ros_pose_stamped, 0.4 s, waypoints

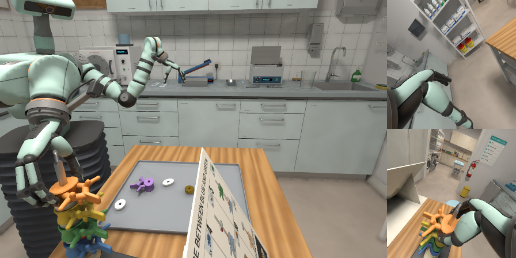R 270 -667 1089, 36 -20 -91, -49 -87 -1, 39, tips 13 13 104, 18 64 105, 3 64 105. L 535 167 1109, 0 0 -100, -100 0 0, 81, tips 13 10 103, 18 -89 104, 3 -90 105. Base. Camera 417 -988 1305, 17 91 -37, 98 -19 -1
right_pose: {position: {x: 0.2697, y: -0.6671, z: 1.0895}, orientation: {x: 0.946, y: -0.247, z: 0.205, w: 0.051}}
right_gripper: {position: 0.0385}
right_thumb: {thumb_x: 0.0128, thumb_y: 0.0128, thumb_z: 0.1045}
right_index: {index_x: 0.0177, index_y: 0.0636, index_z: 0.1053}
right_middle: {middle_x: 0.0033, middle_y: 0.0642, middle_z: 0.1050}
left_pose: {position: {x: 0.5351, y: 0.1667, z: 1.1085}, orientation: {x: -0.707, y: 0.707, z: 0.002, w: 0.000}}
left_gripper: {position: 0.0806}
left_thumb: {thumb_x: 0.0128, thumb_y: 0.0103, thumb_z: 0.1033}
left_index: {index_x: 0.0178, index_y: -0.0890, index_z: 0.1043}
left_middle: {middle_x: 0.0034, middle_y: -0.0895, middle_z: 0.1052}
base: {forward: 0.0000, left: 0.0000, turn_left: 0.000}

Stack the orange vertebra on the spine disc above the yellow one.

right_pose: {position: {x: 0.2697, y: -0.6671, z: 1.0855}, orientation: {x: 0.946, y: -0.248, z: 0.205, w: 0.050}}
right_gripper: {position: 0.0239}
right_thumb: {thumb_x: 0.0136, thumb_y: 0.0269, thumb_z: 0.1016}
right_index: {index_x: 0.0169, index_y: 0.0544, index_z: 0.1034}
right_middle: {middle_x: 0.0035, middle_y: 0.0592, middle_z: 0.1039}
left_pose: {position: {x: 0.5352, y: 0.1666, z: 1.1085}, orientation: {x: -0.707, y: 0.707, z: 0.001, w: 0.000}}
base: {forward: 0.0005, left: 0.0007, turn_left: 0.001}
